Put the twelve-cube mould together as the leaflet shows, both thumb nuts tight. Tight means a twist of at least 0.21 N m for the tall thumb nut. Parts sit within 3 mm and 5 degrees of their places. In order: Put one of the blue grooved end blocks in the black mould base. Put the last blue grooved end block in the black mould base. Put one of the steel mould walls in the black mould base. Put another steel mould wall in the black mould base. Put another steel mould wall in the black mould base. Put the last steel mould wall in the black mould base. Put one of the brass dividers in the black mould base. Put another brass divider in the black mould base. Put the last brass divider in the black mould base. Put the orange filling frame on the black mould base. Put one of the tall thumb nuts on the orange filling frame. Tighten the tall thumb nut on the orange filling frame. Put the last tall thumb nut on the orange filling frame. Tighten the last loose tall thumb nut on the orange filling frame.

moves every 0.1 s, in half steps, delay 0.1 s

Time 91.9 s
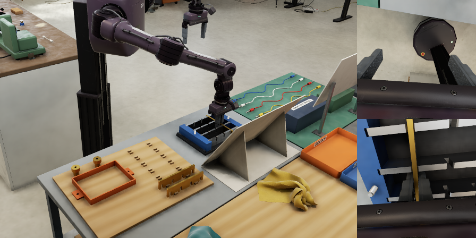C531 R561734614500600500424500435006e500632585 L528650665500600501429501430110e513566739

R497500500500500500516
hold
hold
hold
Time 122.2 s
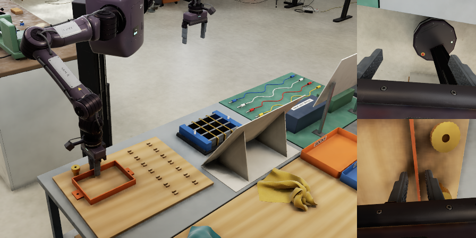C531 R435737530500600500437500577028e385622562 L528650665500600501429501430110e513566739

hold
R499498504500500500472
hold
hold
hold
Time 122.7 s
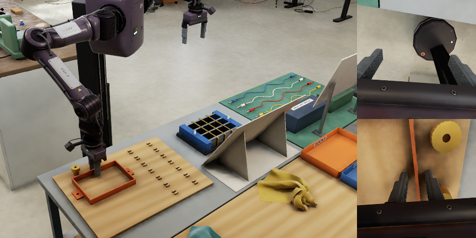C531 R435737530500600500437500577018e386622562 L528650665500600501429501430110e513566739

hold
R499498501
R499496501
R499488501
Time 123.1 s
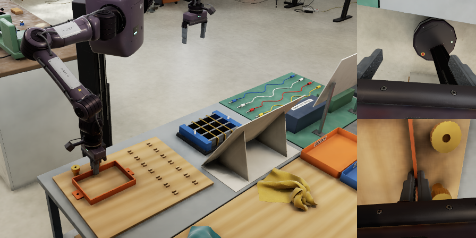C531 R435737530500600500437500577004e386622562 L528650665500600501429501430110e513566739

R499476501
R497462503
R497450503
R499454504
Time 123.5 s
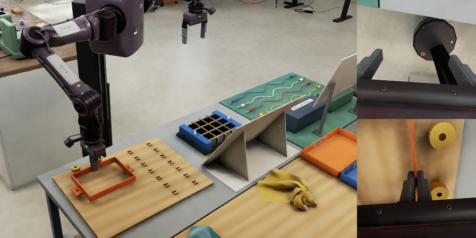C531 R435732530500600500437500577004e384621563 L528650665500600501429501430110e513566739

R499466504
R500482503
hold
hold
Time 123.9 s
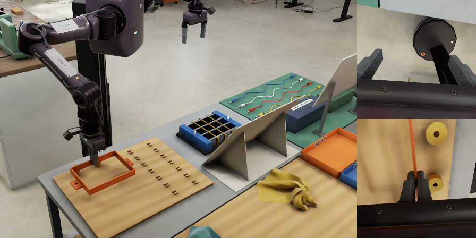C531 R435726530499600500437499577004e382619565 L528650665500600501429501430110e513566739

R499496501
R499494501
R501484504
R507474510499500499500e494504506
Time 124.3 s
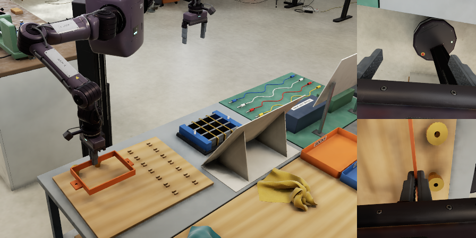C531 R435725530500600500437499577004e381619566 L528650665500600501429501430110e513566739

R523466522e496506504
R542466538e504502496
R559478554e521506481
R572490564e531510471
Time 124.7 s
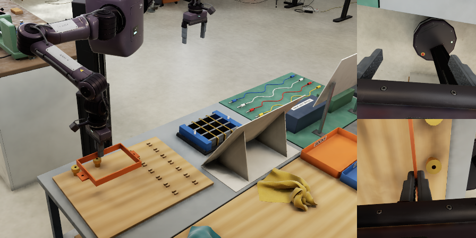C531 R442719536500600500437500577004e381619566 L528650665500600501429501430110e513566739

R576496568e543510464
R579498571500498497500e552508461
R577500572e562508457
R579498571e574508455
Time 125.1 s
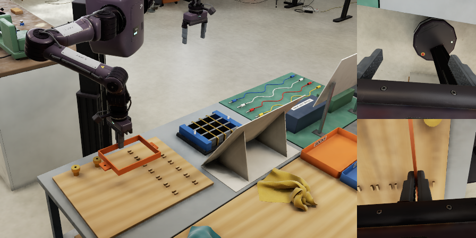C531 R459719551500600500436500577004e390621559 L528650665500600501429501430110e513567739

R579498571
R577498572
R577498572
R577496572499498499500
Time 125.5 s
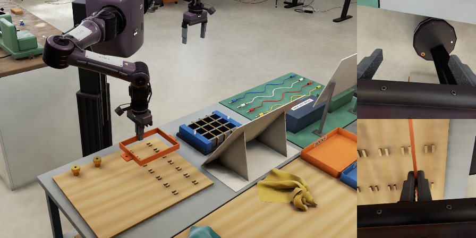C531 R477719566500600500436500577004e408623549 L528650665500600501429501430110e513567739

R577494572e623500480
R576492574e623494491
R579494571
R577498572
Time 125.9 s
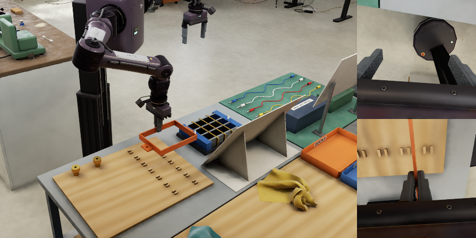C531 R497719583500600500436500577004e440623544 L528650665500600501429501430110e513566739

R580498572
R577496572
R576496571e605502541
R579496571500498497500e600502549
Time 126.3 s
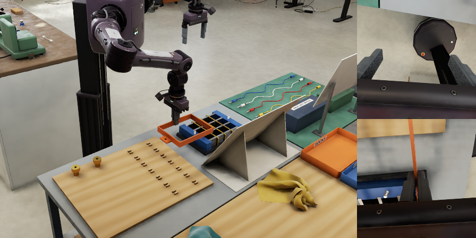C531 R512719596500600500436500577004e459624549 L528650665500600501429501430110e513566739

R579496568e594500555
R573498565
R563496558
R555496553e562494554
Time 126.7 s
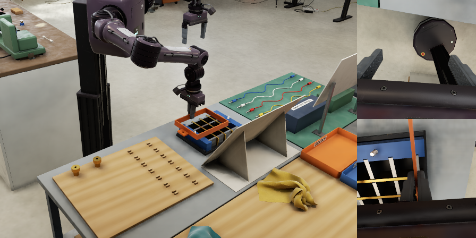C531 R530719611500600500435500576004e480625560 L528650665500600501429501430110e513567739

R544500543e552486550
R537500533e542490543
R524502524
R513506515
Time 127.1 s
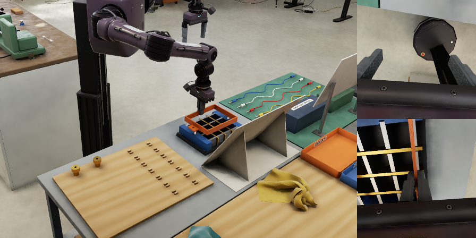C531 R539720619500600500435500576004e491623570 L528650665500600501429501430110e513566739

R504504507
hold
hold
hold
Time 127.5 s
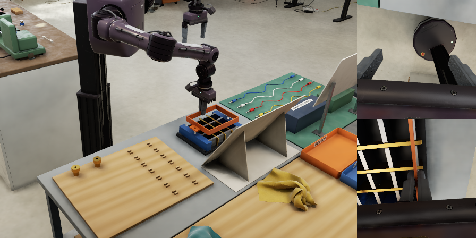C531 R541721621501600500435500576004e492624572 L528650665500600501429501430110e513566739

R499502499
R499506496
R499508496
R499506499
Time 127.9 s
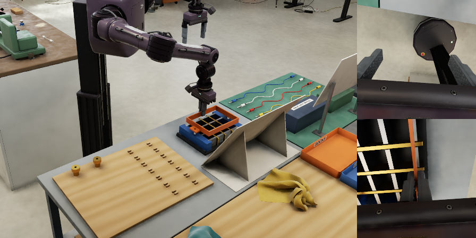C531 R541722620501600500435500576004e492624572 L528650665500600501429501430110e513566739

R500502503
R501500504
R499502504
R496502501
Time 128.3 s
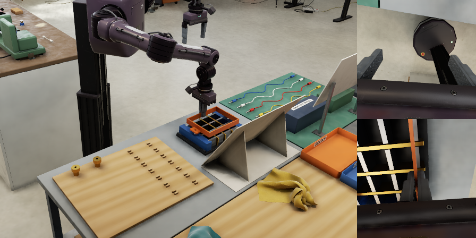C531 R541723620501600500435500576004e493625572 L528650665500600501429501430110e513566739

R496504499
R499506499
R497508500
R497510500497500500500
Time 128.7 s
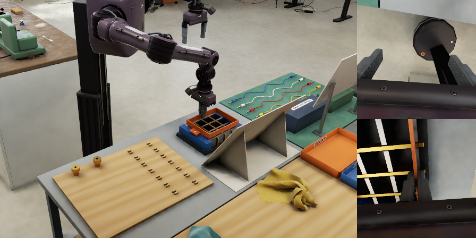C531 R541725620501600500435500576004e492626572 L528650665500600501429501430110e513566739

R497508500
R499504501
hold
hold
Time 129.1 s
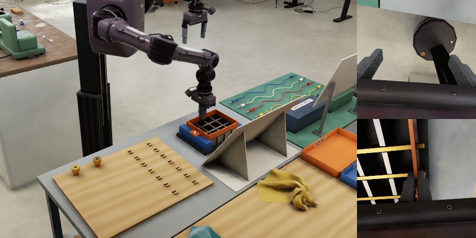C531 R541727620500600499435501576004e493627573 L528650665500600501429501430110e513566739

R497500500500500500518
hold
hold
hold
hold
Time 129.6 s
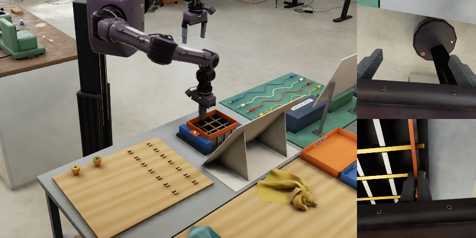C531 R541727620500600500435500576007e493627573 L528650665500600501429501430110e513566739

hold
R499496501
R497484500
R494472497
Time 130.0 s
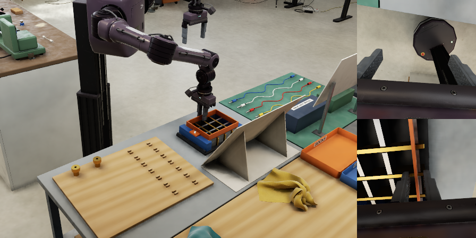C531 R541726620500600499435501576022e493627573 L528650665500600501429501430110e513566739

R486462492
R473458482500498500530
R453468465500496500500
R436484451500496500500
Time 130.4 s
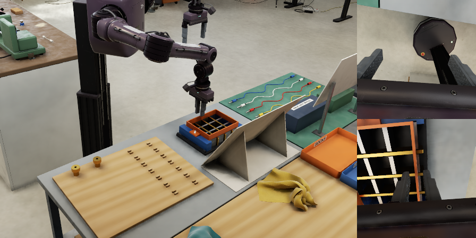C531 R537719617500600499434501575022e490623569 L528650665500600501429501430110e513566739

R421494443500494500500e437490442
R416496440501492501500e426488442
R417496439501492501500
R417498439500492500500
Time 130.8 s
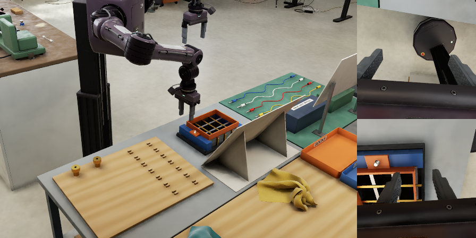C531 R520717604500600500430500572052e475621556 L528650665500600501429501430110e513566739

R416500438500492500500
R413500438499492501500
R411498439499490501500
R413496438500490500500
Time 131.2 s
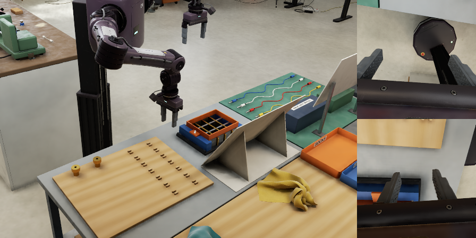C531 R501717590500600500426500567052e452621546 L528650665500600501429501430110e513566739

R416498438500490500500
R417500439499490501500
R417502439499490501500
R417500439500492500500e376512530
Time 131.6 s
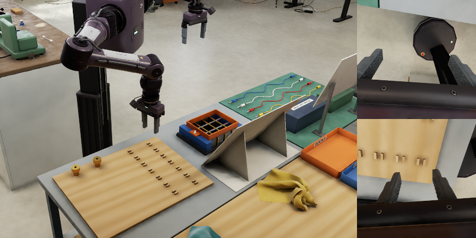C531 R482717576500600500421500561052e424622545 L528650665500600501429501430110e513566739

R414498439500492500500e380508540
R411498439500490500500e392496548
R411500439499490501500e410480549 Le501500496
R414498442499492501500e424478549
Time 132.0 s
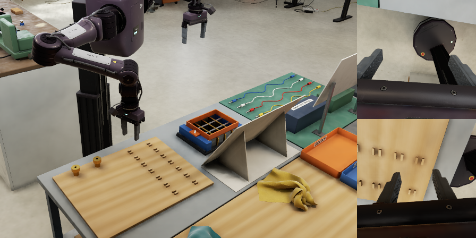C531 R463717562501600501417500556052e397623554 L528650665500600501429501430110e513566739

R419498443499494501500
R421500443500494500500
R430502449500494500500
R440504456
